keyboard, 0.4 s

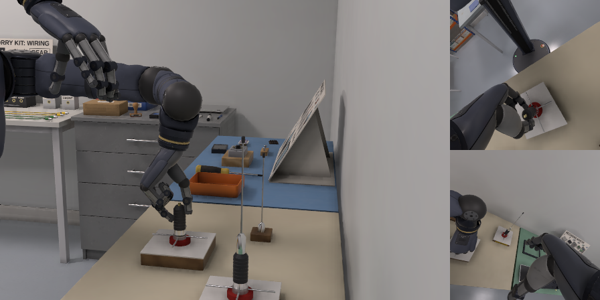R -222 102 836, 0 100 0, 89 0 -45, 96, tips 15 -12 123, 21 106 124, 4 106 125, -13 107 122, -28 104 102. L -89 360 988, 42 91 -3, 91 -42 -4, 12, tips 16 -27 124, 16 -63 125, 7 -45 62, -10 -43 56, -22 -42 50. Camera 450, 0 23 97, 100 -1 0

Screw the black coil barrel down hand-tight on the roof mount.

L> d1 w4 e46 x12 thumb 0 3 1 index -1 -2 1
